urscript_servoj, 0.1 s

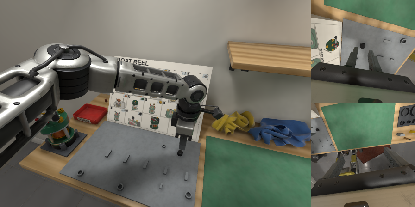R joints 131 64 -98 100 -66 115 -140, 370 -330 363, 0 0 -100, 0 -100 0, 110. L joints 95 8 -111 75 100 -72 -30, 484 6 70, 0 0 -100, -100 8 0, 29. Torso joints 417. Base. Head 13 36. Camera 125 20 481, 79 18 -58, 23 -97 0
servoj([2.2910, 1.1227, -1.7046, 1.7497, -1.1505, 2.0154, -2.4395]) # right
rq_move(0) # right
servoj([1.6567, 0.1394, -1.9306, 1.3051, 1.7502, -1.2621, -0.5272]) # left
rq_move(188) # left
set_torso([0.417])
set_base([0.000, 0.000, 0.0000])
set_head([0.2286, 0.6212])

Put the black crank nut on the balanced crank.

servoj([1.6042, 0.1284, -1.9465, 1.2794, 1.7128, -1.2259, -0.5292]) # left
set_base([0.000, 0.000, 0.0001])
